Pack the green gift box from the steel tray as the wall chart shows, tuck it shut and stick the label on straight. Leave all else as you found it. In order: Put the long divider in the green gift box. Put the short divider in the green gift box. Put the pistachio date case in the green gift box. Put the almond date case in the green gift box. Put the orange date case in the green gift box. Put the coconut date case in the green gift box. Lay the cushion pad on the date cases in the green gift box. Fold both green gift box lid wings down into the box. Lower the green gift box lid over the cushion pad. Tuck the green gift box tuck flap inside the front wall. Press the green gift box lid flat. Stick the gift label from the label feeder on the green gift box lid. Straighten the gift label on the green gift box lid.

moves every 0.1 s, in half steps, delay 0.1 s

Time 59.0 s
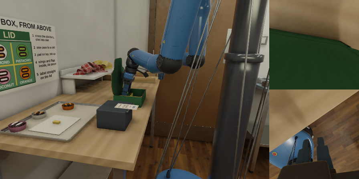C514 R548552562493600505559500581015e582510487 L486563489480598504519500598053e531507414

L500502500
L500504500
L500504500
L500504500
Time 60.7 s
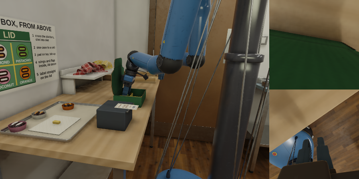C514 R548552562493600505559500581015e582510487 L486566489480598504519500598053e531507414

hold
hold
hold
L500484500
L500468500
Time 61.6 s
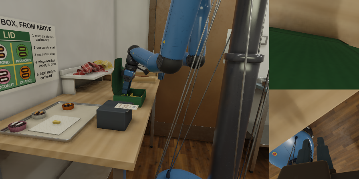C514 R548552562493600505559500581015e582510487 L486558489480598504519500598057e531507414

L506472472
L505482471
L502492480
hold
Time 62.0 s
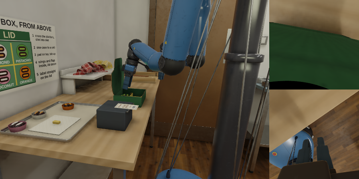C514 R548552562493600505559500581015e582510487 L487551484480598504519500598057e533508410

hold
hold
L507500497500500497497
L515500490501500494496
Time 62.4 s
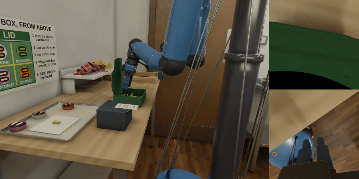C514 R548552562493600505559500581015e582510487 L487551483480598504519500598057e533508410

L523504487499500493508
L527508486497500490500
L527512486497500490497
L527514489498500491500
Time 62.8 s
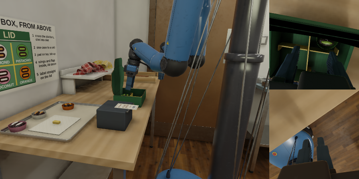C514 R548552562493600505559500581015e582510487 L492552480485599503519500598053e534509408

L522516490498500491500
L519518492498500491500
L518522493499500493500
L513528494499500493497
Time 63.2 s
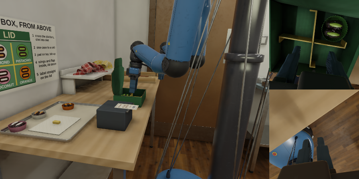C514 R548552562493600505559500581015e582510487 L497555478492600501519500598051e535509406

L507530497
L502526499499500498497
L502520499
L500514500500500500497
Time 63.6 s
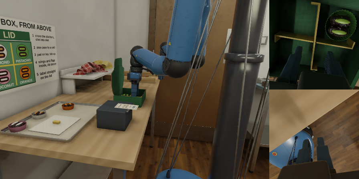C514 R548552562493600505559500581015e582510487 L499562477495600501519500598045e535509405

L500508500
L500502500501500502497
hold
L500500500500500500497
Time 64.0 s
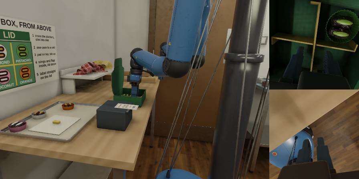C514 R548552562493600505559500581015e582510487 L499564477495600501519500598039e536509404

hold
L500498500500500500497
hold
L502500499500500500497
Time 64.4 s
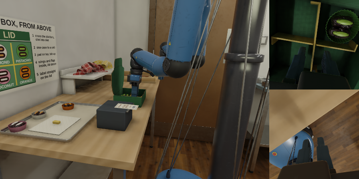C514 R548552562493600505559500581015e582510487 L499564478495600501519500598033e536509404

hold
L500500500500500500497
hold
L500498500500500500497
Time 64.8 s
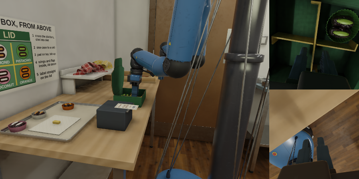C514 R548552562493600505559500581015e582510487 L499564477495600501519500598027e536509404

hold
L500500500500500500497
hold
L499500498500500500497
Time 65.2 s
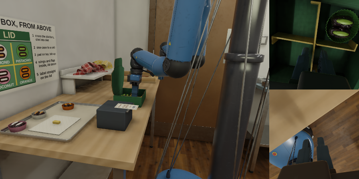C514 R548552562493600505559500581015e582510487 L499564477495600501519500598021e536509404

hold
L500500500500500500497
hold
L500498500500500500497
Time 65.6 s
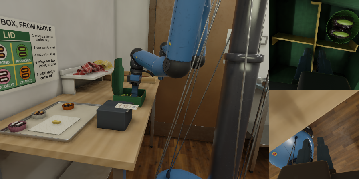C514 R548552562493600505559500581015e582510487 L499564477495600501519500598015e536509404

hold
L500500500500498500497
hold
L500500500500500500497
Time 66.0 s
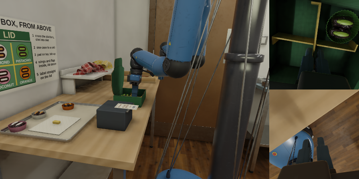C514 R548552562493600505559500581015e582510487 L499564477495600501519500598009e536509404

hold
hold
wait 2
L500500500500500500512
hold
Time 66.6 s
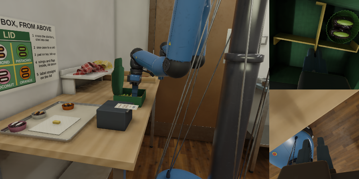C514 R548552562493600505559500581015e582510487 L499564477495600501519500598002e536509404

hold
hold
hold
hold
L502484499
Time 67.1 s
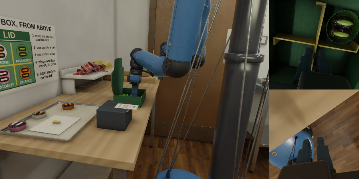C514 R548552562493600505559500581015e582510487 L499564477495600501519500598014e535509405

L502470499
L497462497500500500504
L494458492501500502514
L483460470501500504500
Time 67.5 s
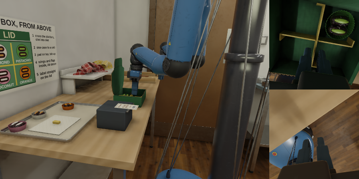C514 R548552562493600505559500581015e582510487 L499557477495600501519500598014e535509405

L473462445502500509520
L468466428500500510500
L466472420500500510510
L467478414501500507500
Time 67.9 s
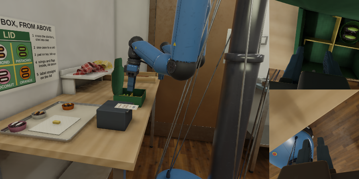C514 R548552562493600505559500581015e582510487 L493549464489599502519500598046e538510398

L467480411501500507507
L463486412501500507500
L458492416499500506506
L449496418499498506500
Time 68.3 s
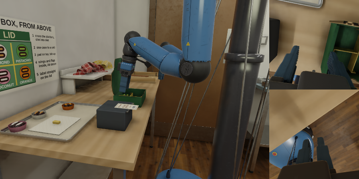C514 R548552562493600505559500581015e582510487 L485545445484599504519499598062e546510387

L440498420499498506504
L434502422498496504500
L429502428498494504500
L422502442500494503500
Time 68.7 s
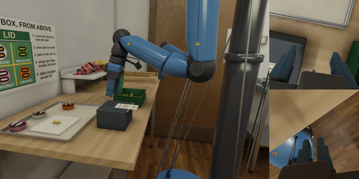C514 R548552562493600505559500581015e582510487 L472545427481598503517500599066e550510387

L418500456500494503500
L415502471498492501500
L412506481498492501504
L407512487498490501500
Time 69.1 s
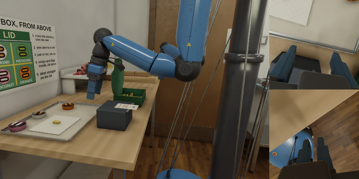C514 R548552562493600505559500581015e582510487 L454545418480598503512500599066e541510393

L404516490500490500500
L401518492500490500500
L401520495498492501497
L405520497
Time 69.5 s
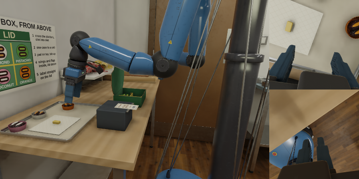C514 R548552562493600505559500581015e582510487 L433549416480598501504500600070e523508397

L409520499501498502500
L418520500501498502507
L428520499
L439518501
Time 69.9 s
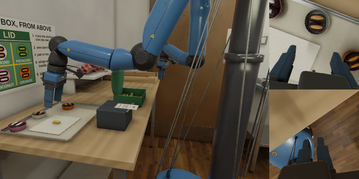C514 R548552562493600505559500581015e582510487 L413554416480598500503500600067e505503400

L447516501
L460514501
L471510503
L484504503
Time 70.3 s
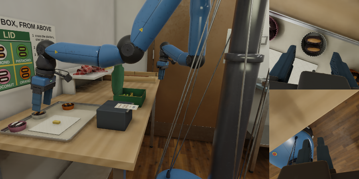C514 R548552562493600505559500581015e582510487 L403558416480598500503500600067e494497401

L496500501
hold
hold
L497504500500500500497
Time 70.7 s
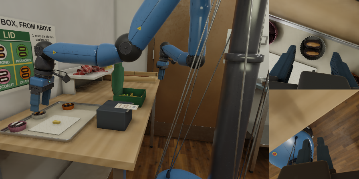C514 R548552562493600505559500581015e582510487 L402558416480598501503500600067e492496402

L494510499500500500494
L492514499
L492518499
L494518499
